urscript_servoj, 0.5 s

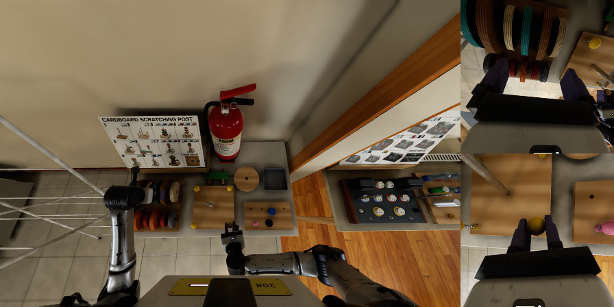R joints 2 22 -94 105 -46 -80 92, 156 -1 58, 71 13 -69, 17 -99 -2, 28. L joints -19 16 12 131 20 -105 2, 287 347 189, 14 1 -99, 1 -100 0, 94. Torso joints 497. Base. Head 0 69. Camera 216 0 872, 36 0 -93, 0 -100 0
servoj([0.0352, 0.3763, -1.6355, 1.8249, -0.8098, -1.3950, 1.5988]) # right
rq_move(179) # right
servoj([-0.3295, 0.2741, 0.2156, 2.2834, 0.3454, -1.8405, 0.0336]) # left
rq_move(0) # left
set_torso([0.497])
set_base([0.000, 0.000, 0.0000])
set_head([0.0014, 1.2014])

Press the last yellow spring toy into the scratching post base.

servoj([0.0391, 0.3742, -1.6398, 1.8155, -0.8081, -1.3925, 1.6070]) # right
rq_move(254) # right
set_base([0.000, 0.000, 0.0001])
